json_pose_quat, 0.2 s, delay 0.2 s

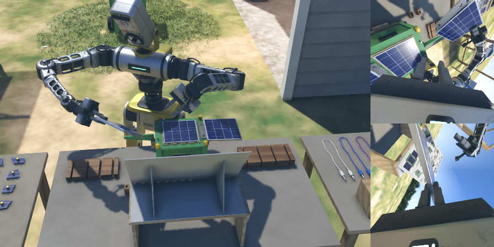R 517 28 366, 29 96 2, -65 19 73, 10. L 419 290 414, -6 -64 -77, -7 -76 64, 30. Base. Camera 1622 785 1334, -75 -27 -61, -34 94 0
{"right": {"position": [0.517, 0.028, 0.366], "rotation": [0.356, -0.156, 0.684, 0.618], "gripper": 0.010}, "left": {"position": [0.419, 0.290, 0.414], "rotation": [0.341, 0.939, -0.042, -0.015], "gripper": 0.030}, "base": [0.000, 0.000, 0.000]}

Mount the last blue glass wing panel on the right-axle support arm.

{"right": {"position": [0.488, 0.074, 0.399], "rotation": [0.161, -0.151, 0.681, 0.698], "gripper": 0.000}}
